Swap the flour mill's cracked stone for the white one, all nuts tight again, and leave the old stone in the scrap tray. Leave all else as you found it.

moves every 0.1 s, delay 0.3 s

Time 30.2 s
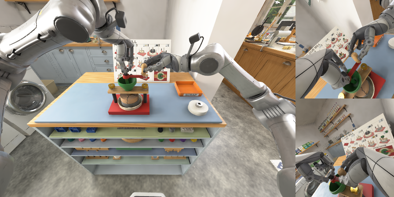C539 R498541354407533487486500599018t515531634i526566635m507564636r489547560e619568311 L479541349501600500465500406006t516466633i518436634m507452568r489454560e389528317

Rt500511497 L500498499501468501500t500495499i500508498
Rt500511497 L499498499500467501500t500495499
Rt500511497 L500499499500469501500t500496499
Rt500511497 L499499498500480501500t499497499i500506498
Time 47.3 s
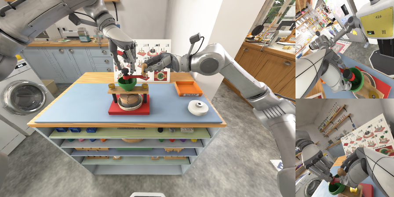C539 R499541354407534487486500599017t515531634i526565635m507563635r489547560e619568310 L477541349500600500412500548029t513481634i516418636m507453580r489457572e391520316

L499500498t501495500i500504500
L499501498t501493500i500506500
hold
Lt501496500i500506500
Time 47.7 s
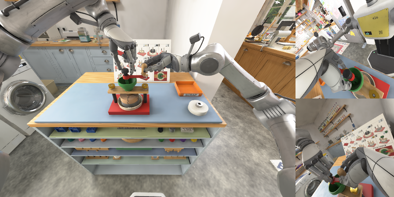C539 R499541354407534487486500599017t515531634i526565635m507563635r489547560e619568310 L477541349499600500412499548028t514480634i516418636m507453580r489457572e392519316

Lt501496500i500506500
Li500506500
Lt501496500i500506500
Lt500499500i500503499
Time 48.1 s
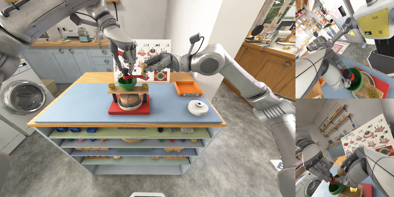C539 R499541354407534487486500599017t515531634i526565635m507563635r489547560e619568310 L477541349499600500412499548017t515473634i516426636m507453580r489457572e391520316

Lt500495499i501507498m500500499r500500499
Lt501490498i502511497m500500497r500500497
Lt501489497i502512497m500500496
Lt501488497i502513497r500500497
Lt501489497i501513497m500500497r500500497
Lt501489498m500500497r500500497
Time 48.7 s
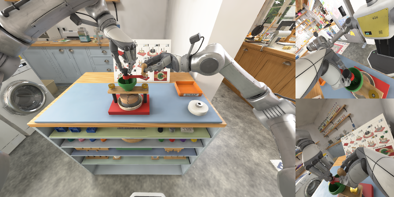C539 R499541354407534487486500599017t515531634i526565635m507563635r489547560e619568310 L477541349499600500412499548014t515471634i517428636m507453578r489457570e391520316

L499499498500498500500t500489497m500500497r500500497
L499500498500493500500t501489497m500500497r500499497
L499500498500484500500t501488497m500500497r500499497
L499499499500472500500t501488497m500500497r500499497e481491482
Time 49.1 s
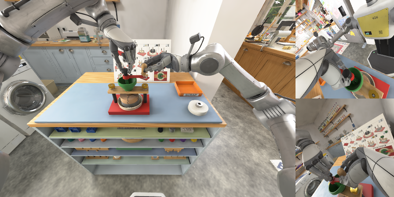C539 R499541354407534487486500599017t515531634i526565635m507563635r489547560e619568310 L477541349499600500412499548014t515471634i516429636m507453574r489457566e391520316

L499499498500463500500t501488497m500500497
L499499498501459500500t501488497m500499498r500499498
L499499498501458499500t501488497
L499499498501459499500t501488497m500499499r500498499
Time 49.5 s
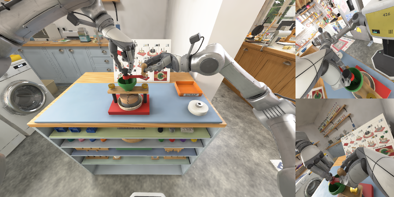C539 R499541354407533487486500599017t515531634i526565635m507563635r489547560e619568310 L477541349499600499402499522014t515471634i516429636m507453570r489455562e384516309

L500499498501459499500t501488497e490482479
L501499498501459500500t501488497
L501499498501460500500t500488498
L500499498501460500500t500488497
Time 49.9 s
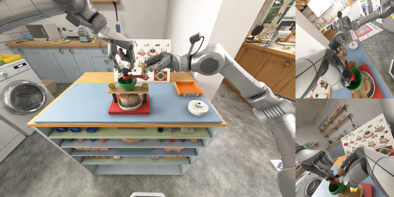C539 R499540354407534487486500599017t515531634i526565635m507563635r489547560e619568310 L477541349499600499407499464015t515471634i516429636m507452568r489454560e378510300

L500499498501460500500t501487497
L501500498501459500500t500488497
L501500499501464500500t500488497e520482506
L501499499501474500500t500488497
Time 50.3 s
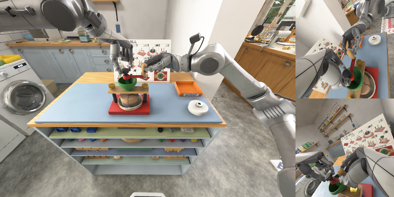C539 R499541354407534487486500599017t515531634i526565635m507563635r489547560e619568311 L476541350500600499441499419015t515471634i516429636m507452568r489453560e380503297

L501499499500485500500t500488497
L500500499500493500500t500488497
Lt500488497
Lt500488497i502511497
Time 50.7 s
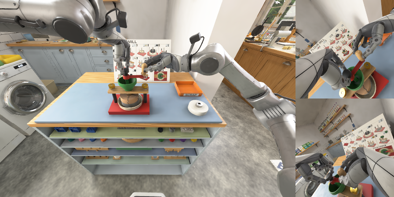C539 R499540354407534487486500599017t515531634i526565635m507563635r489547560e619568311 L476541350501600499481499402015t515471634i516429636m507452568r489453560e385497298

Lt500488497
Lt500493499i501506499
Lt500499500i500501500
Lt500501500i500499500
hold
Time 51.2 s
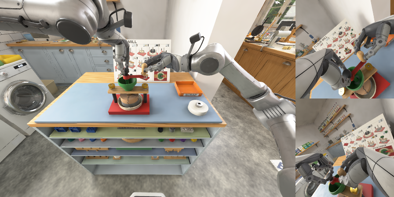C539 R499540354407534487486500599017t515531634i526565635m507563635r489547560e619568311 L476541350501600499484499401016t515473635i516429636m507452568r489453560e386497299

Lt500501500i500499500
Li500499500
Lt500504500i500495500
Lt499507499i500493499m500501505r500502505
Lt499505500i500494500m500502508r500503507
Lt500501500i500497500m500502508r500503507
L500499498500503500500m499500507r500501506
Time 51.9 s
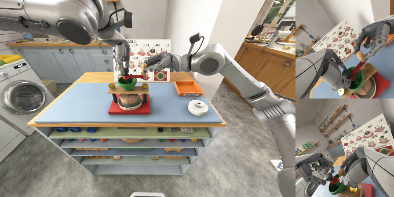C539 R499540354407534487486500599017t515531634i526565635m507563635r489547560e619568311 L477541350501600499484499401023t514477634i516423636m507452569r489454561e386497299

L500499498500508500500
L499499499500518500500t500499500m500499503
L499499499500531500500r500500501
L498499499500540500500i500501500
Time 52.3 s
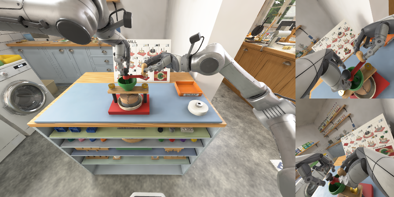C539 R499540354407534487486500599017t515531634i526565635m507563635r489547560e619568311 L477541350500600499479499402026t514478634i516420636m507454579r489456570e385498298

L498499499500544499500
L499499499500545499500e491517503
L500499500500545499500
L500498500500545499500
